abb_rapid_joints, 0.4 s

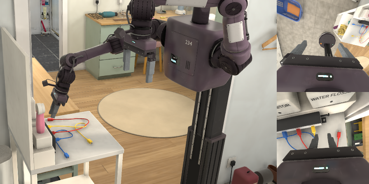R joints 14 63 -21 84 -58 -29 94, 506 -477 79, 33 -9 -94, -24 -97 0, 31. L joints 150 14 -139 77 -84 61 130, 519 179 528, 0 0 -100, 0 -100 0, 110. Torso joints 902. Base. Camera 1254 1079 968, -58 -71 -40, -79 61 7
T_ROB_R: MoveAbsJ [13.8,63.0,-21.5,83.9,-58.4,-28.9,93.9], vmax, fine, tool0;
T_ROB_R: g_MoveTo 31.2;
T_ROB_L: MoveAbsJ [150.0,13.6,-139.2,76.9,-84.2,61.0,129.5], vmax, fine, tool0;
T_ROB_L: g_MoveTo 110.0;
Set_torso [902.2];
Set_base [0.0,0.0,0.0];

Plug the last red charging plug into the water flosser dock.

T_ROB_R: MoveAbsJ [3.8,69.1,-17.5,82.6,-52.7,-22.9,97.2], vmax, fine, tool0;
T_ROB_R: g_MoveTo 26.2;
T_ROB_L: MoveAbsJ [149.9,13.6,-139.4,76.7,-84.1,61.1,129.4], vmax, fine, tool0;
Set_base [0.2,0.0,0.0];
